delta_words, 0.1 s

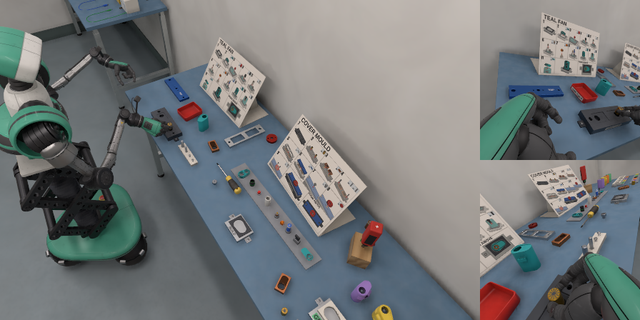R -344 1186 1191, 55 61 57, 73 -2 -68, 8, tips 16 30 124, 15 61 125, 7 45 62, -10 43 56, -22 42 51. L -583 1109 1442, 37 58 -73, -89 0 -45, 30, tips 15 -16 125, 16 -78 125, 6 -44 74, -10 -40 66, -22 -39 60. Base. Camera 1237, 1 77 63, 100 -1 0

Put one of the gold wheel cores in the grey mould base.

R down 6 tipaway 0 close 8t501515496i502486495m500500500r500499500l501500500 L right 0 open 1t500500500i500500500m500500500r500500501l501500500 B500500500
